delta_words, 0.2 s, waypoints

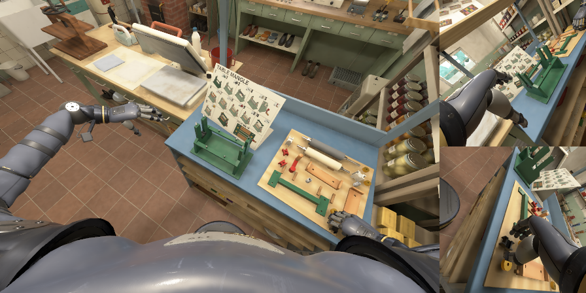R 475 709 50, 12 98 18, -70 -5 71, 42, tips 15 19 125, 21 75 125, 4 76 126, -12 76 122, -28 77 110. L -282 495 398, 41 90 15, -84 44 -33, 96, tips 15 12 123, 21 -106 124, 4 -106 125, -13 -107 122, -28 -104 102. Base. Camera 747, 0 85 52, 100 0 0

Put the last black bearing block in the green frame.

R down 12 tipaway 0 open 1t500500500i500500500m500500500r500500500l500500500 L down 1 near 1 B500500500
